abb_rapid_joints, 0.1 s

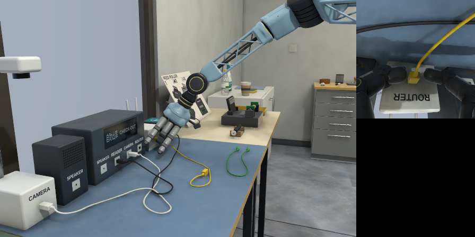R joints 68 79 48 78 -63 20 -89, 806 -500 34, 55 0 -84, 8 100 5, 25, tips 0 -25 158, 30 125 157, 0 23 160, -30 122 159. Torso joints 606. Camera 603 678 382, 11 -97 -21, -99 -11 -1
MoveAbsJ [67.6,79.2,47.8,77.9,-63.2,19.5,-89.4], vmax, fine, tool0;
g_MoveTo 24.9;
Set_thumb [0.0,-25.4,158.0];
Set_index [30.3,124.6,157.1];
Set_middle [0.0,22.8,160.4];
Set_ring [-30.3,122.4,159.1];
Set_torso [605.8];

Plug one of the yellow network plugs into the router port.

MoveAbsJ [67.7,80.1,49.0,76.8,-62.7,20.8,-91.3], vmax, fine, tool0;
g_MoveTo 25.0;
Set_thumb [0.0,-25.1,157.9];
Set_index [30.3,124.4,156.4];
Set_middle [0.0,22.7,160.4];
Set_ring [-30.3,125.6,156.0];
